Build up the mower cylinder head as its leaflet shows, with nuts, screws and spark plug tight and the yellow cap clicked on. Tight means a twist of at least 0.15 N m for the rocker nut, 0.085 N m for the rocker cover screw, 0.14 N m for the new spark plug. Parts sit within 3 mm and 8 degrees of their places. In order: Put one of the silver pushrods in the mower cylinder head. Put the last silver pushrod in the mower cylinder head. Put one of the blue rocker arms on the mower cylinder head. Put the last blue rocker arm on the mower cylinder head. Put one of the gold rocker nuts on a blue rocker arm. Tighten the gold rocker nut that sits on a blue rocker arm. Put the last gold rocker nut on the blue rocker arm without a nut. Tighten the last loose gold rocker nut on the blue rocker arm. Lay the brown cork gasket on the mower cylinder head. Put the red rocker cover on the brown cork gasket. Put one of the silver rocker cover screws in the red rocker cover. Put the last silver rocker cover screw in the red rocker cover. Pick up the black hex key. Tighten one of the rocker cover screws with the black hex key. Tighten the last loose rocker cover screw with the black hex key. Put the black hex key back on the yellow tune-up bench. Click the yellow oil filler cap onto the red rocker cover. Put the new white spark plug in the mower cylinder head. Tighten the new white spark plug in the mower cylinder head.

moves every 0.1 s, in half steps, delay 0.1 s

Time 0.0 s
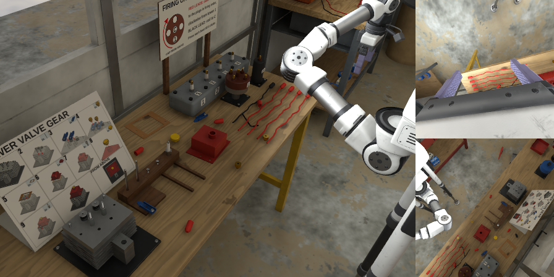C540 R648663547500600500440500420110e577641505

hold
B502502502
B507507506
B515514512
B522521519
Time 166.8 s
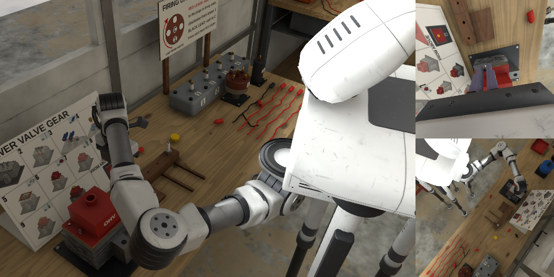C540 R448693429500600500583500444008e489649348

R484538463
R495562486
R500558496
R500540498
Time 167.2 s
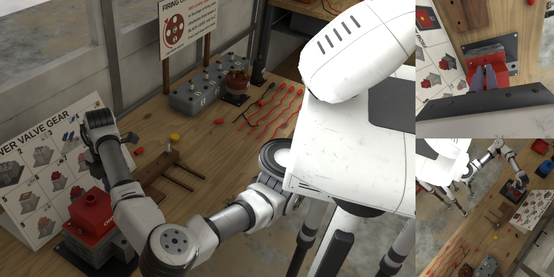C540 R446702422500600500583500444008e490655345

R500520500
R500506500
hold
hold
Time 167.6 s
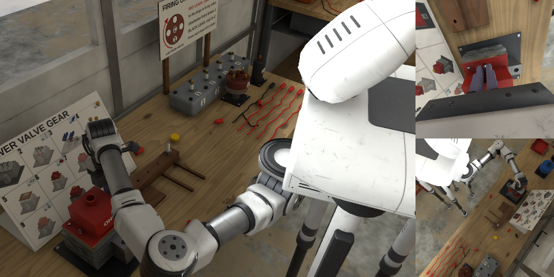C540 R446706422500600500583500444008e490656344

R500500502
R500504504
R500508504
R502508502
R502506500
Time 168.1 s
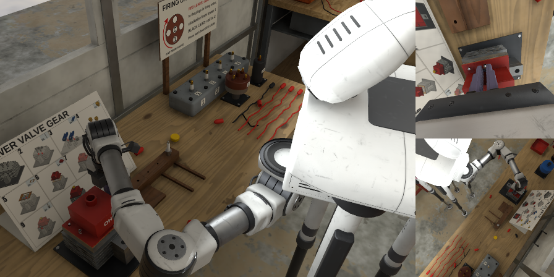C540 R446707423500600500583500444008e490657345

R500506500
R500506500
R500506500
R500506500
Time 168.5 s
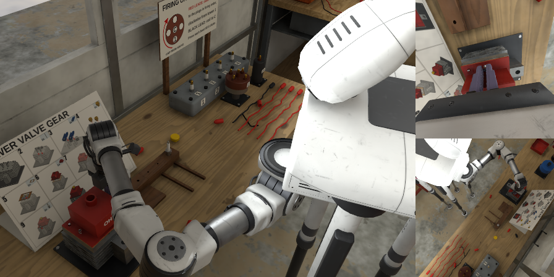C540 R446708423500600500583500444008e490657345

R500506500
R500506500
R500508500
R500510500
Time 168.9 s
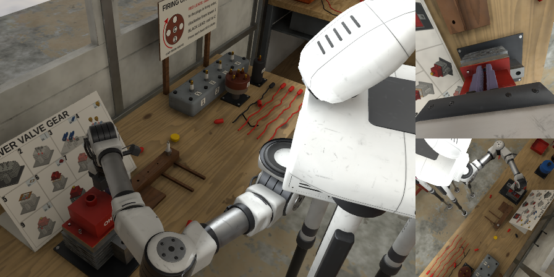C540 R446709423500600500583500444008e490658344

R498512500
R500500500
hold
hold
hold
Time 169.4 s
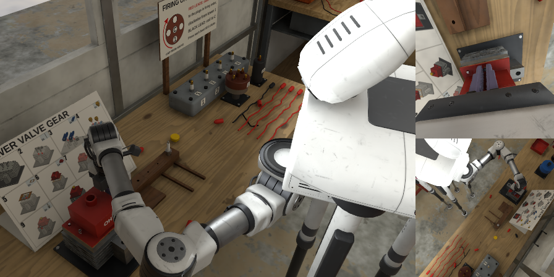C540 R446709423500600500583500444008e490658344

hold
hold
R498500502500500500515
R498500502500500500509
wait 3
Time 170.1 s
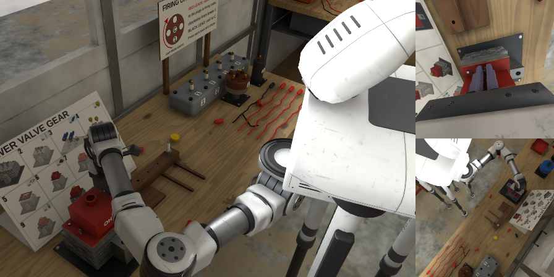C540 R446709423500600500583500444017e490658345

hold
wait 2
R500488500
R500470500
R500444500
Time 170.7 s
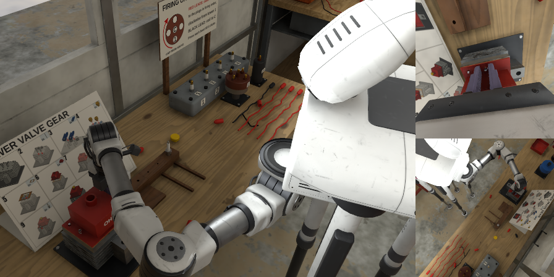C540 R446707423500600500583500444017e490656345

R502426502
R511430511498506500500
R523448523498512502500
R539472547496524504500
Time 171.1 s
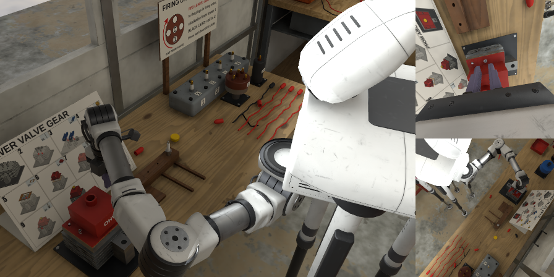C540 R448692425499600499581500441017e490649347

R556492566492534505497
R565508578492540507507
R567518582494542508500
R567522584493542510500
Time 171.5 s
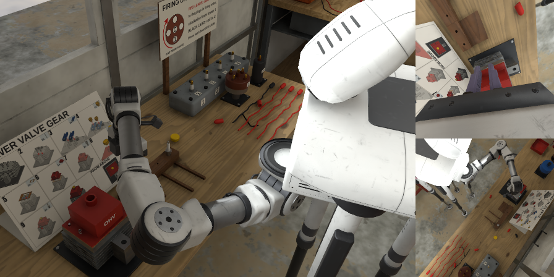C540 R460692439493600495564500423014e483645357

R567526584495542510500
R569528584495542510500
R571528587495542510500
R573528589497542510500
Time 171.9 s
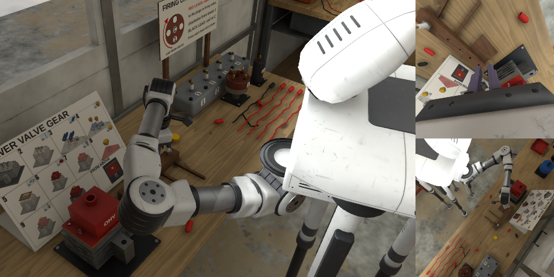C540 R474698458484598494536500407014e475643374

R575528587497542510500
R573526585499542510500
R571524585501542510500
R571524587501542510500
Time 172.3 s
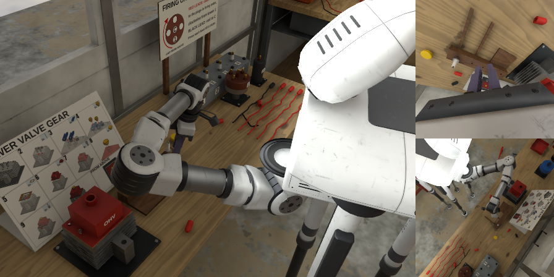C540 R490704477475597499505500400014e470641397

R570522591501542512500
R570522593503542512500
R570524593503542510500
R570524591503542510500e515516607
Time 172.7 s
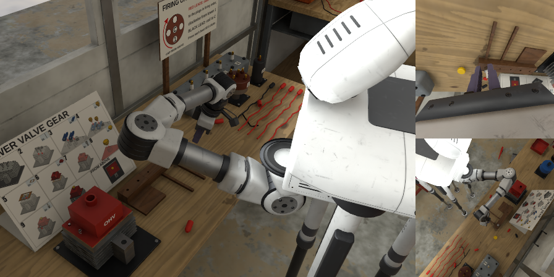C540 R506709496467594509474500403014e471641423

R571522589505542510500e522516600
R573520587507542508500
R573518587507542508500
R572520591507542508500
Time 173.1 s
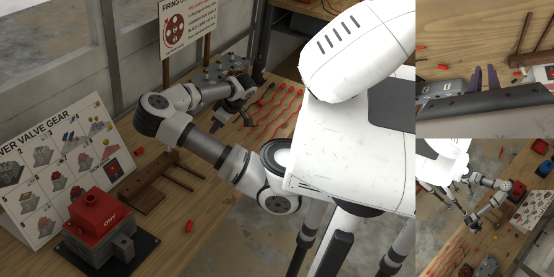C540 R521714516465591523445500416014e478644445

R574522593509542509500
R576524591510542507500
R574522591510542507500
R572524591512542507500
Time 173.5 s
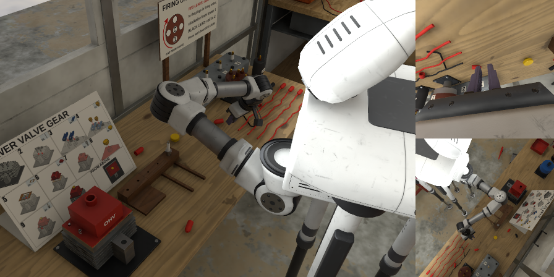C540 R538719535469587538422500438014e487647461

R570526591512542505500
R563532580510538503500
R552538565508530502500
R532538540506518502500
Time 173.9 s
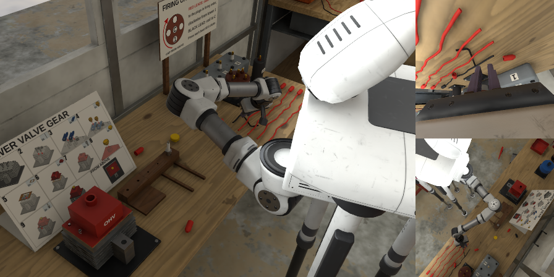C540 R553725554479583552407500463014e496654472

R513530519504508500500
R502518506
hold
hold
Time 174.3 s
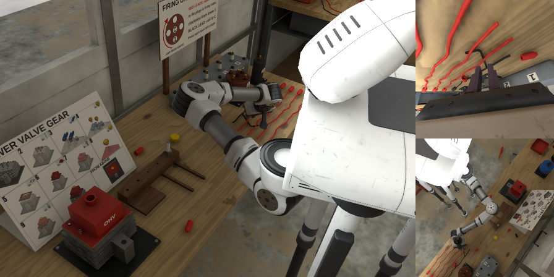C540 R556730558482582555405500469014e497657474

hold
R500516498500502500500
R502532498500504500500
R502540498
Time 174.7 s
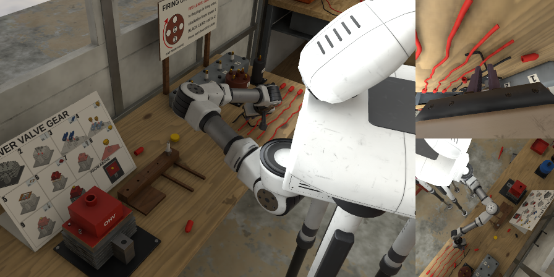C540 R556734557483582555405500470014e497658474

R500534498e496528502
R498520498e496518500
hold
hold
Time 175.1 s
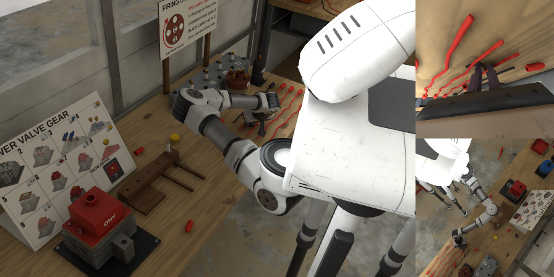C540 R556738557483582555405500470014e497662475

R500500500500500500486
hold
hold
hold
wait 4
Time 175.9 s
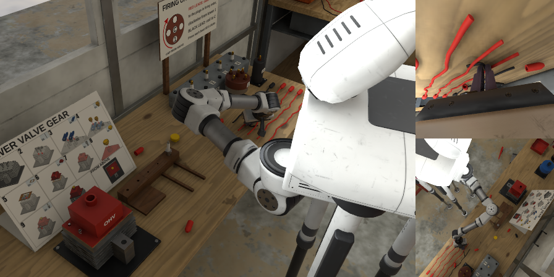C540 R556738557483582555405500470005e497662475

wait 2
R501498488
R496496472
R479496451
R462498435
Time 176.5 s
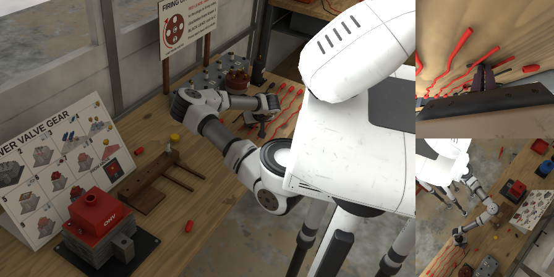C540 R554738551483582555405500470005e493660472

R454500427
R454498429
R462488441
R469476458
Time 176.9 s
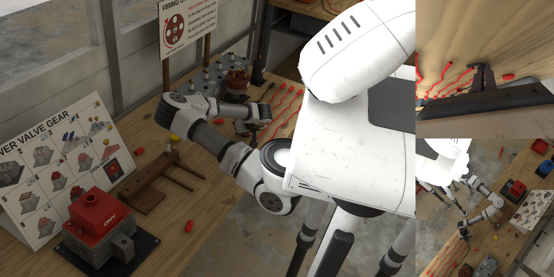C540 R545737536483582555404500470005e483657459

R476462470496492500500
R477454477490482497500
R466456468482466493500
R449462453477448489500
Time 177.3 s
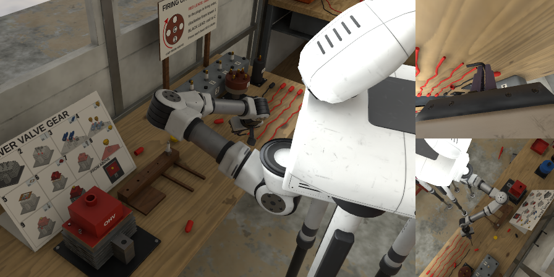C540 R539728530478586547409500458005e481650453

R441468444475438484500
R441472442475436480500
R441474442477436477500e473502450
R442476440480434475500
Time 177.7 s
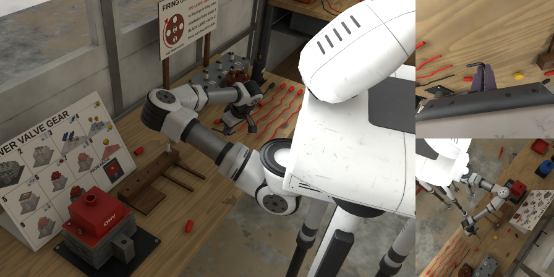C540 R526721517476595520438501421005e477647444

R444476440484434471500
R445474442488434469500
R445474446490434469500
R447474449494434470500
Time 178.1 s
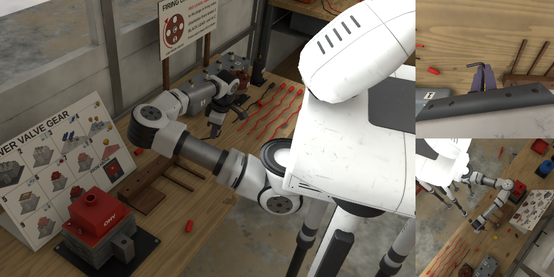C540 R514716504493600502484501401005e470649428

R447476451500436468500
R443478450504436468500
R443482450506434468500
R445482454510434469500
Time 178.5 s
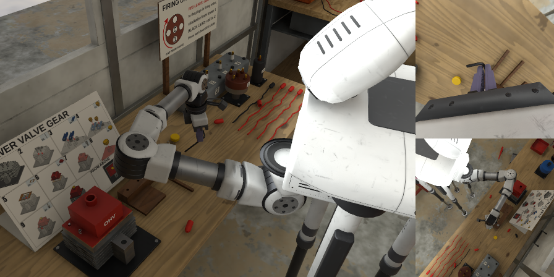C540 R502711494516598507533501406005e466654404

R445484456514436471500
R444484458518436473500
R442486458522434475500
R438486458525434480500
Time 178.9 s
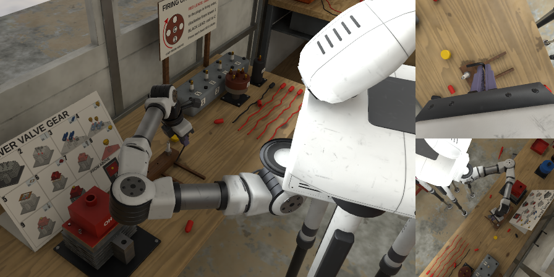C540 R490707484527591531574500433005e470662377

R434488460527434482500
R434490460529434486500
R433490458531434490500
R431488456532434494500
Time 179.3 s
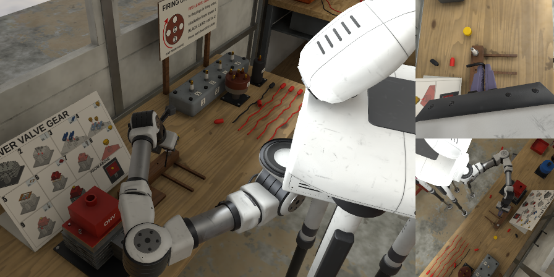C540 R476705475514579560597501477005e483670352

R429490453532434498500
R429496453532436502500
R436510460528444504500e566536446
R450522469522456503500e550548463
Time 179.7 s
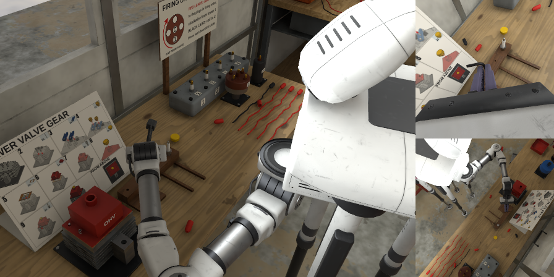C540 R461704466481562576597501524005e499677335

R469530482512474503500e529540482
R487530491504490502500
R498518498
R500506500
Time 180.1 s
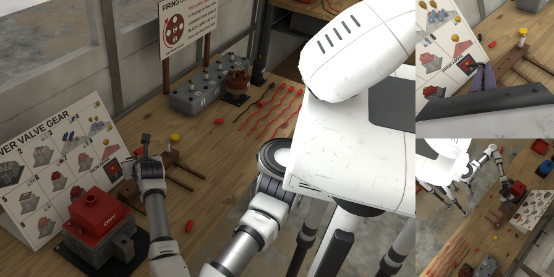C540 R457710463471557577594500535005e503684333

hold
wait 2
R500504500
R498508500
R498510502
